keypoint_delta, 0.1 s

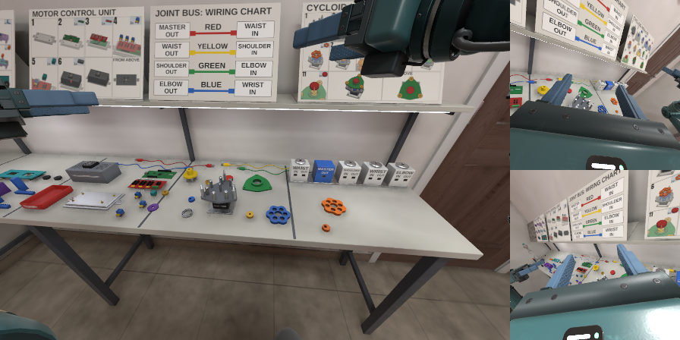R 102 -23 319, -56 9 83, 83 16 54, 78. L -306 61 318, 61 12 78, 78 -28 -56, 81. Base. Camera 436, 0 53 85, 100 0 0

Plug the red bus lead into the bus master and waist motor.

R498522491557514544498508485 L532509505447525545502508484
